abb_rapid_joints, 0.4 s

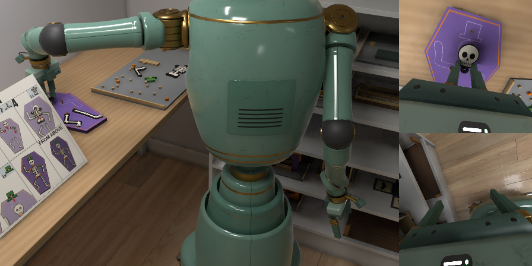R joints -41 -6 14 83 152 33 118, -29 -339 468, 0 -29 -96, -84 52 -16, 110. L joints 94 107 -104 84 120 -81 53, 259 683 831, 2 -2 -100, 82 -58 3, 25. Torso joints 261. Base. Camera -1196 189 1648, 83 -2 -56, -3 -100 0
T_ROB_R: MoveAbsJ [-41.5,-6.0,14.2,83.3,152.4,33.0,118.0], vmax, fine, tool0;
T_ROB_R: g_MoveTo 110.0;
T_ROB_L: MoveAbsJ [93.8,107.2,-104.5,83.7,119.7,-81.4,52.7], vmax, fine, tool0;
T_ROB_L: g_MoveTo 24.7;
Set_torso [260.6];
Set_base [0.0,0.0,0.0];

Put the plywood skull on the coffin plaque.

T_ROB_L: MoveAbsJ [93.6,106.3,-106.2,82.4,119.6,-79.2,51.3], vmax, fine, tool0;
T_ROB_L: g_MoveTo 0.0;
